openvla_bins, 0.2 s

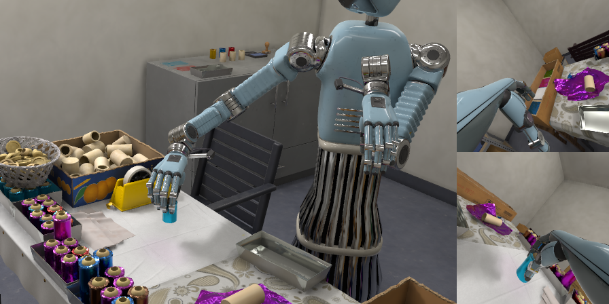R -156 148 1542, -10 99 8, -12 7 -99, 34, tips 16 65 127, 25 115 127, 6 116 127, -11 109 122, -27 112 106. L 333 14 1365, -6 93 36, 9 -36 93, 108, tips 16 -23 126, 25 -155 127, 7 -155 127, -11 -156 122, -28 -156 103. Camera 807, 6 -93 -36

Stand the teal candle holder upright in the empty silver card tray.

129 122 126 128 128 128 46 128 128 128 128 128 128 128 128 128 128 128 128 128 128 128 128 128 128 128 128 128 255 128 128 128 128 128 128 128 128 128 128 128 128 128 128 128
